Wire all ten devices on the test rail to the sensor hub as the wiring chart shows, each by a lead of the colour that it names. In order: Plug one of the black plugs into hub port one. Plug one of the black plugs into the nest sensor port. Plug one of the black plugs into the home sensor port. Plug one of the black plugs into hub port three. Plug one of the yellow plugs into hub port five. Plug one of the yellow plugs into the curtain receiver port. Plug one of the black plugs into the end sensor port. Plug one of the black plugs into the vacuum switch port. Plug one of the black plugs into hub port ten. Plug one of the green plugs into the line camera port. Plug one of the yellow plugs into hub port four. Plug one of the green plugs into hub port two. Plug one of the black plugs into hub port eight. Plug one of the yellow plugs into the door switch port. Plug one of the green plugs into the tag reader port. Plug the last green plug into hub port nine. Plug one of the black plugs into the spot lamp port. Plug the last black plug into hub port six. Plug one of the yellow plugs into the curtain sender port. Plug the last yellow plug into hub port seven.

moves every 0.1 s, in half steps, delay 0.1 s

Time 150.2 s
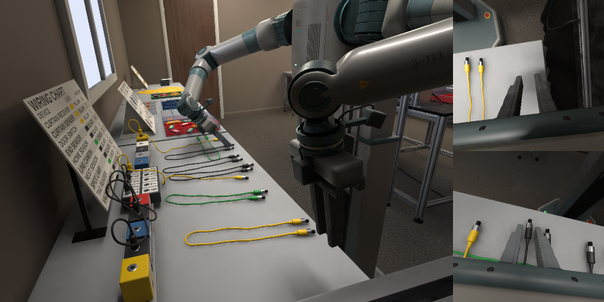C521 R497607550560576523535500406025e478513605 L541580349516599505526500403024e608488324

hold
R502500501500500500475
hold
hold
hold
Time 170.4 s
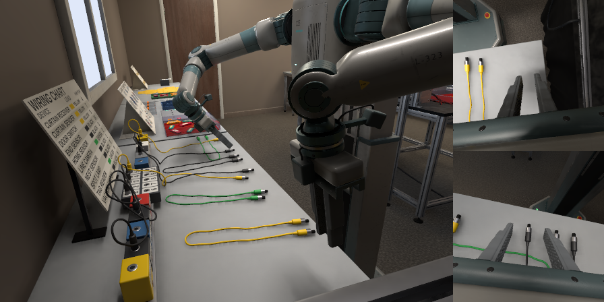C521 R497600533561577521533500406064e471512594 L541580349516599505526500403024e608488324

hold
R501516498500496500461
R502534497500494500500
R504542498500494500500
R503536500
R503526502
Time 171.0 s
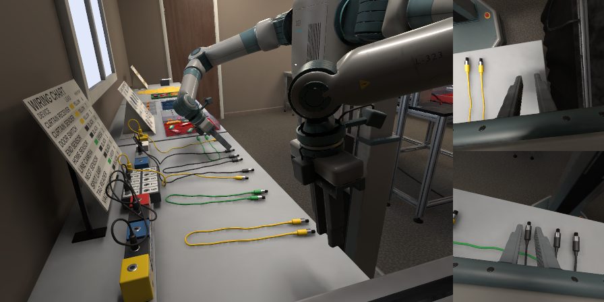C521 R497605532560576523535500406025e471515591 L541581349516599505526500403024e608488324

R502516501
hold
hold
hold
R502500504500500500475
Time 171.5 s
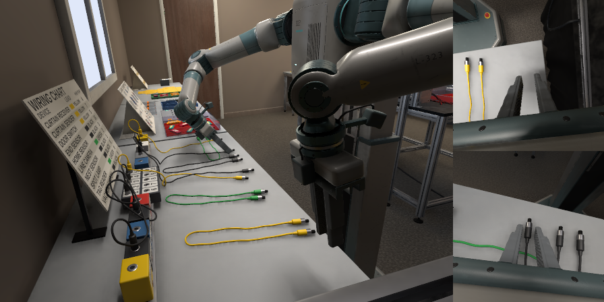C521 R497607532560577523536500407025e471516591 L541581349516599505526500403024e608488324

hold
hold
hold
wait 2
R495472496497500508500
R489444489495500516500
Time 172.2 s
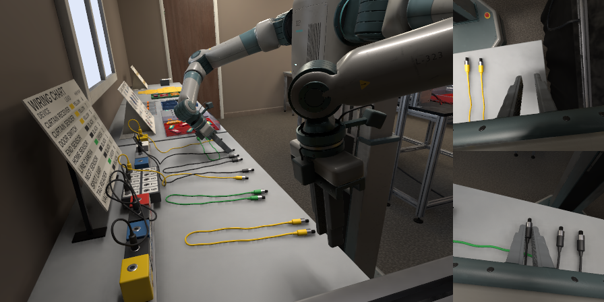C521 R497607532560577523536500407013e471516591 L541581349516599505526500403024e608488324

R471418472490502530500e493436519
R457410457486502537500
R443414443484502543500
R433422433485502546500
R424432428485504546500
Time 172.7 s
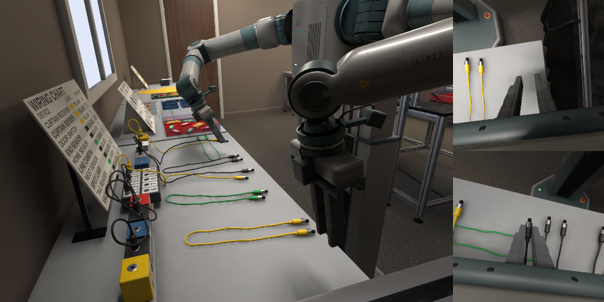C521 R488590523537592515534501406013e469503594 L541580349516599505526500403024e608488324

R420440423485504546500
R417448421483504548500
R416456420485502549500e476464459
R414460418485502549500
R412466417485502549500
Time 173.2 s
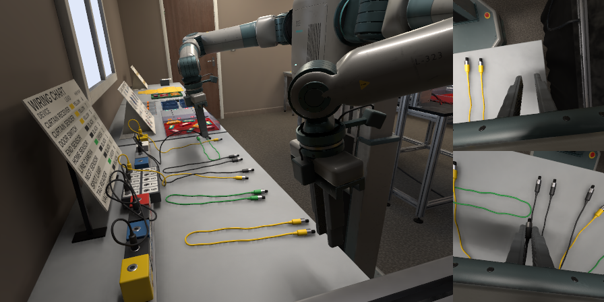C521 R470580506505600504532502405013e465495587 L541581349516599505526500403024e608488324

R411470416483502548500
R408476416483502548500
R408482416482502549500
R407488418484504551500
R407496418484504551500e485524438
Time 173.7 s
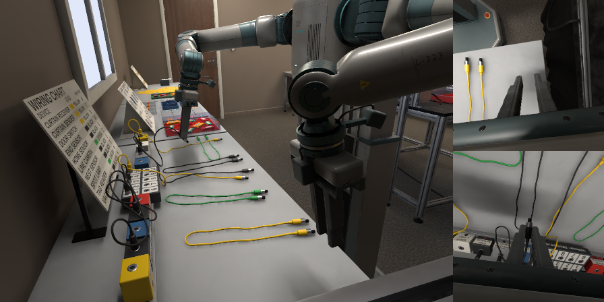C521 R452575488472596493529501404013e461495576 L541581349516599505526500403024e608488324

R407504418485504549500e486532436
R406516422485502549500e491544437
R408526426485502549500e495558441
R415538437484502551500e501568450
R428548449485502549500e507578455
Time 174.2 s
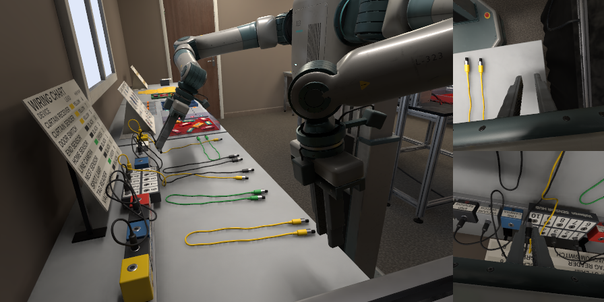C521 R432579472441580484527501404013e459504564 L541581349516599505526500403024e608488324

R449550465485502542500e510574467
R466544481490500530500
R485530493494500518500
hold
R500506503499500504500
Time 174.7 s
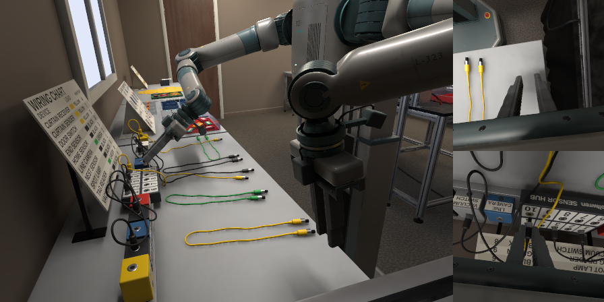C521 R425587466427565480526499403013e461515559 L541581349516599505526500403024e608488324

hold
hold
hold
R501502506
R501506506
R502512507
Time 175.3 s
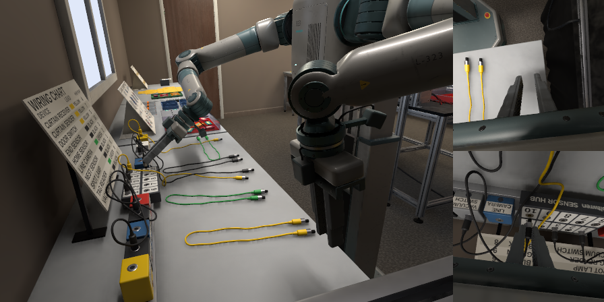C521 R425587467426564479526499403013e461515560 L541581349516599505526500403024e608488324

R502514504
R502518504
R500522503
R500528503
R500530503
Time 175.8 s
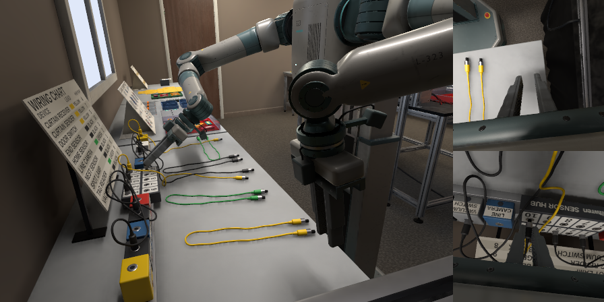C521 R425590467426564479526499403013e462518560 L541580349516599505526500403024e608488324

R500528503
R500524503
R500506503
R500498503e496488499
R500496503
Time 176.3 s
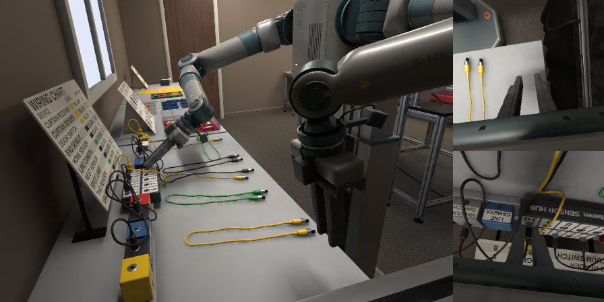C521 R425592467425563479526499403013e462519559 L541581349516599505526500403024e608488324

hold
hold
hold
hold
R500496503500500500510
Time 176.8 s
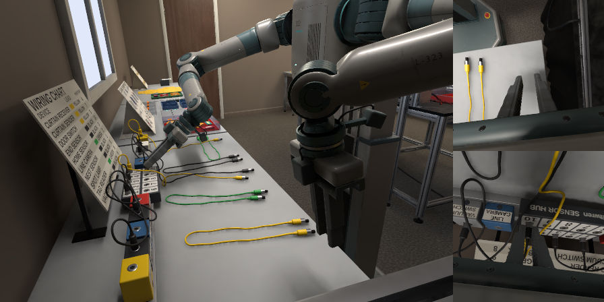C521 R425592467426564479526499403013e462518559 L541581349516599505526500403024e608488324

R500496503500500500509
hold
R503498502
R505494504
R519478507502500491500
R534454511506498482500
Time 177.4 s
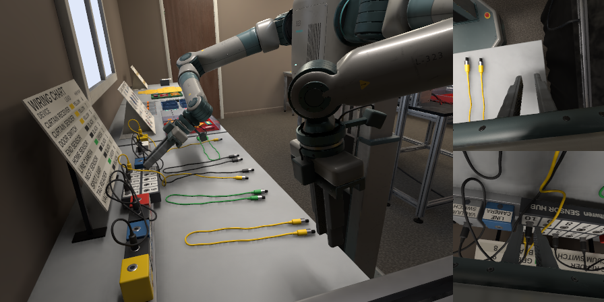C521 R425591467426564480526499403022e462517560 L541581349516599505526500403024e608488324

R542420517516490477500e481416511
R542394525524482478540e478386518
R537378537530474478540e482366529
R538376552534472479540e491364538
R539384571534470479540e502370552 Le494498498
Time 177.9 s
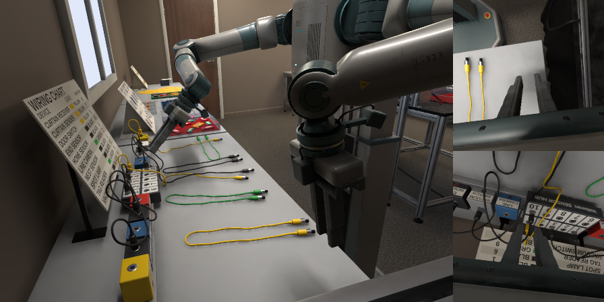C521 R432573472438577482536508407022e458496565 L541581349517599505526500403024e608488324

R542394586534470479540e512380563
R541410600534470479540e522390573
R542422613536470480512e529408583
R540438622536470480500e535424588
R539450629536470480500e541436587
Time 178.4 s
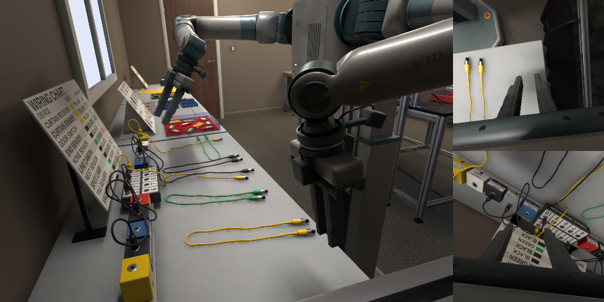C521 R440554490452587491557523421065e462474581 L541581349517599505526500403024e608488324

R538464633534470479500
R536476637534470479500
R535488638534470479500
R534498640536470480500
R532510641536470480500e548494575
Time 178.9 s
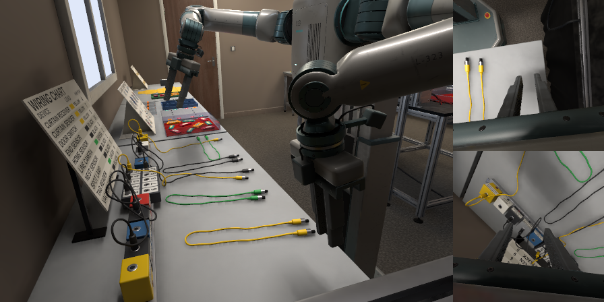C521 R447548517465594504576530443065e472467600 L541581349516599505526500403024e608488324

R531520640536470480500e546500568
R529530636536470480500e542508560
R527540635536470480500e538516552
R526550629536470480500
R526558626536470480500
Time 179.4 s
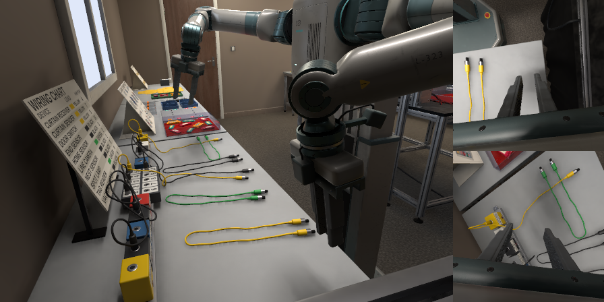C521 R452553545476595521590530469065e481469613 L541580349516599505526500403024e608488324

R524570620534470479500
R523580614536470480500
R520590604535470481500
R518600595535470481500e498562503
R516610581535470481500 Le494498498
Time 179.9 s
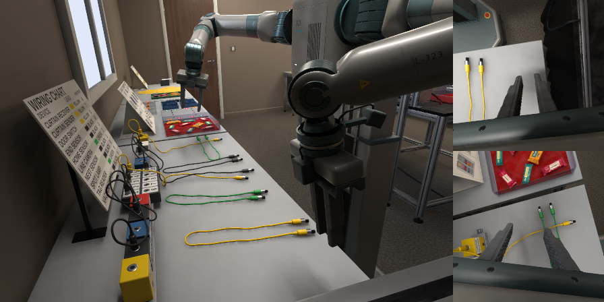C521 R456569569482590540598521496065e485478619 L541580349516599505526500403024e608488324

R514616567535470481500e476578476 Le496498499
R509616550535470481500e465584460
R509610535532470482500
R505590519527474485500
R504568511519480489500
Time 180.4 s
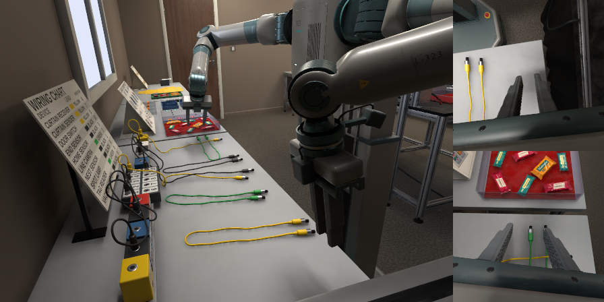C521 R458593580484580557598505521065e478494611 L541580349516599505526500403024e608488324

R502540504512488494500
R503518502
hold
hold
hold
